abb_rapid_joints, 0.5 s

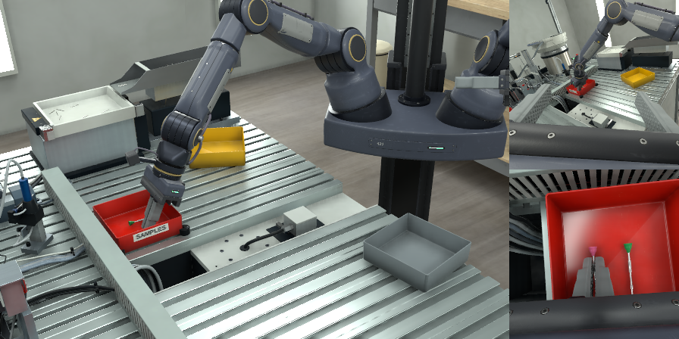R joints 29 52 -3 66 139 -30 42, 598 -552 21, 31 -32 -89, -71 -70 0, 3. L joints 9 26 1 100 64 84 33, 449 75 327, -4 -100 -7, -94 6 -34, 110. Torso joints 505. Camera 1655 -39 775, -85 -22 -48, -23 97 -4
T_ROB_R: MoveAbsJ [28.8,51.6,-3.0,66.5,139.1,-30.3,42.3], vmax, fine, tool0;
T_ROB_R: g_MoveTo 2.9;
T_ROB_L: MoveAbsJ [9.4,26.5,0.8,100.3,63.9,84.0,33.1], vmax, fine, tool0;
T_ROB_L: g_MoveTo 110.0;
Set_torso [505.0];

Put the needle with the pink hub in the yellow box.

T_ROB_R: MoveAbsJ [28.8,51.3,-3.0,66.8,139.0,-30.3,42.3], vmax, fine, tool0;
T_ROB_R: g_MoveTo 0.0;
